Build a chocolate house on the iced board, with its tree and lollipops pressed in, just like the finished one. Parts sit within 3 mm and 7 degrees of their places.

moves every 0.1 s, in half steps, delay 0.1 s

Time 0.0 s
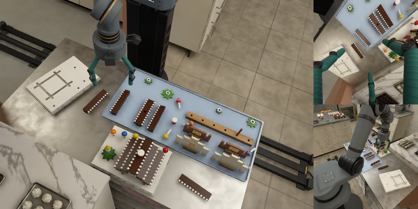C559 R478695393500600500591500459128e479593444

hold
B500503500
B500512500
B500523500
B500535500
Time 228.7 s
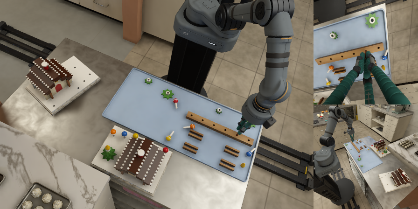C559 R608735364500600500600500506006e600624410

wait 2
R500488500
R500472498
R500448500
R495432503
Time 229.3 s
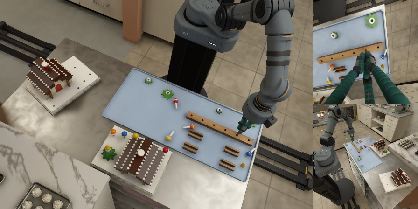C559 R608732364500600500600500506006e600623411

R474440511
R447460521
R423484531
R410498538
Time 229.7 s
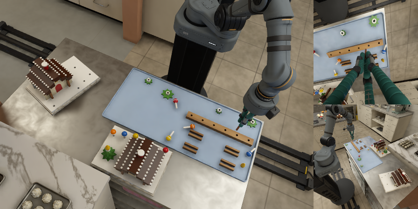C559 R600720367500600499600500507006e593615419

R405502542
R407502542
R407502542
R405500540
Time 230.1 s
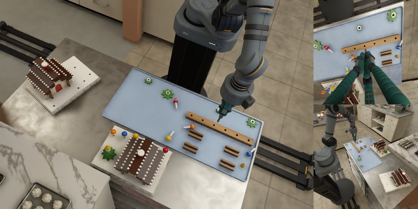C559 R582720375500600499600500507006e585611423

R405498540
R407498542
R409498540e462494520
R409498540
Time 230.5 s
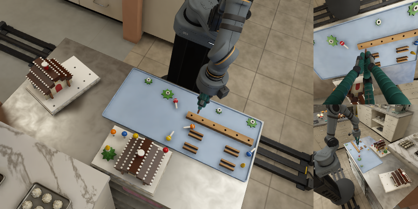C559 R562720384500600500600500507006e574608428

R409500540
R409502540
R410504538
R410502537
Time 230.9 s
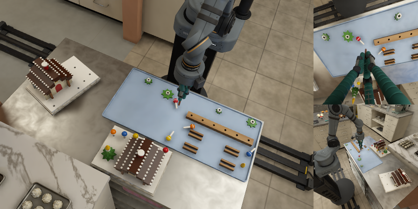C559 R542720392500600500600500507006e564607432

R412500539
R412500539
R410500538
R406500538
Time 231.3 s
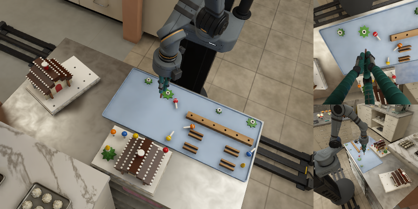C559 R521720402500600500600500507006e549608434

R404500537
R406500538
R409500540
R411498541
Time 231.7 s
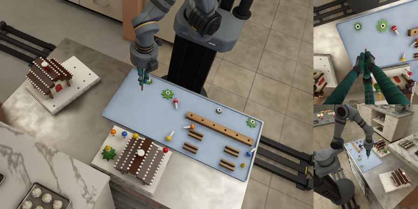C559 R500720410500600500600500507006e535609437

R409496540
R407496540
R405498540
R407500540
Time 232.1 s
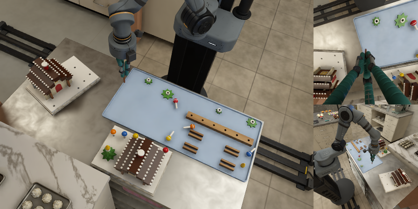C559 R480719419500600500600500507006e521612441

R408500538
R410502538
R409502540
R409504540
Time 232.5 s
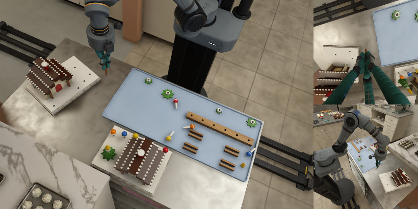C559 R460719428501600501600499507006e506617445

R410502538
R410500538
R410500537
R412506537
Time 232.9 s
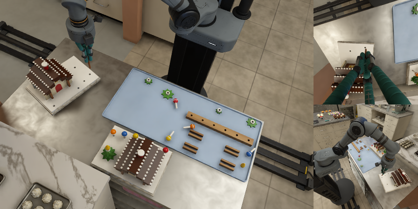C559 R441720436501600501600499506006e491624451

R427522531
R445536523
R470536511
R487528504e494518497
